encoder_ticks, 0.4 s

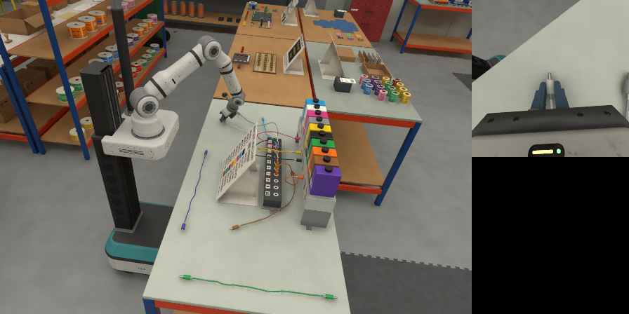R joints -40 53 100 43 45 -143, 383 408 15, -42 28 -87, 55 83 0, 14. Torso joints 604. Base. Camera 599 -1275 1066, -5 78 -62, 99 12 7
1596,2654,3189,2538,2557,424,14,604,0,0,2048

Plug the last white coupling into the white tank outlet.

1596,2640,3196,2529,2554,441,0,604,0,0,2048
